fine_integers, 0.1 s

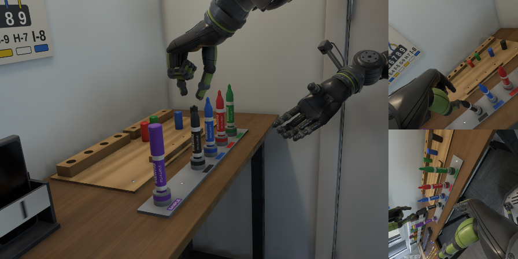R 232 114 843, -6 100 8, 61 10 -79, 96, tips 15 -12 123, 21 106 124, 4 106 125, -13 107 122, -28 104 102. L 340 306 905, 13 5 -99, -96 -22 -14, 10, tips 15 -29 125, 15 -64 126, 6 -44 74, -10 -40 66, -21 -39 60. Camera -161 775 1045, 70 -65 -30, -70 -71 -6
23217,11373,84301,-14158,-5331,-4845,9600,1503,-1196,12309,2108,10565,12424,398,10619,12530,-1252,10670,12162,-2814,10438,10222,33966,30630,90508,-23643,18770,-1086,977,1492,-2943,12486,1509,-6442,12567,621,-4399,7367,-984,-4011,6598,-2099,-3932,5989

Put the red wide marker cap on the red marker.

23231,11374,84297,-14160,-5331,-4843,9600,1493,-1193,12310,2112,10562,12425,393,10616,12531,-1256,10666,12164,-2816,10434,10224,35719,30496,90930,-23771,18869,-977,967,1486,-2956,12486,1493,-6413,12559,607,-4415,7332,-988,-4011,6602,-2087,-3932,6001
